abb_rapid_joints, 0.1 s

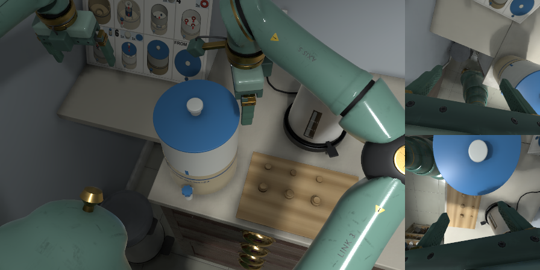R joints 126 33 -97 87 -109 126 88, 481 -170 342, 1 0 -100, 98 21 1, 93. L joints 121 27 -93 70 151 -127 90, 551 181 346, 8 0 -100, 0 -100 0, 110. Torso joints 366. Camera 60 -184 919, 49 12 -86, 14 -99 -6
T_ROB_R: MoveAbsJ [126.3,32.5,-97.2,86.8,-109.3,125.5,88.5], vmax, fine, tool0;
T_ROB_R: g_MoveTo 92.7;
T_ROB_L: MoveAbsJ [121.1,26.9,-93.3,70.3,150.6,-127.3,89.6], vmax, fine, tool0;
T_ROB_L: g_MoveTo 109.7;
Set_torso [365.6];

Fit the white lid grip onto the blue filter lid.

T_ROB_R: MoveAbsJ [128.1,37.9,-99.4,89.1,-109.4,126.0,80.2], vmax, fine, tool0;
T_ROB_R: g_MoveTo 100.7;
